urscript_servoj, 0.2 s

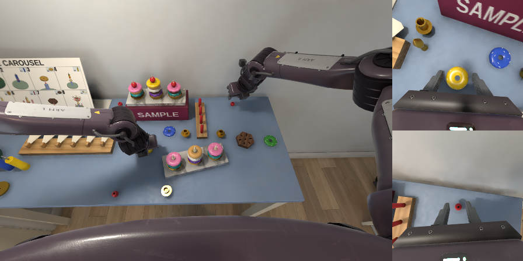R joints 93 28 -123 65 -40 3 -59, 698 -205 61, 41 9 -91, 22 -98 0, 38. L joints 91 42 -124 113 -54 -36 -12, 468 192 16, 41 10 -91, 22 -98 0, 70. Torso joints 756. Base. Head -2 56. Camera 128 -2 634, 55 -2 -83, -4 -100 0
servoj([1.6304, 0.4800, -2.1435, 1.1283, -0.7006, 0.0514, -1.0265]) # right
rq_move(167) # right
servoj([1.5896, 0.7277, -2.1636, 1.9679, -0.9366, -0.6355, -0.2044]) # left
rq_move(93) # left
set_torso([0.756])
set_base([0.000, 0.000, 0.0000])
set_head([-0.0364, 0.9785])

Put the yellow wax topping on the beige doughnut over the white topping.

rq_move(100) # left
set_base([0.000, 0.000, 0.0002])
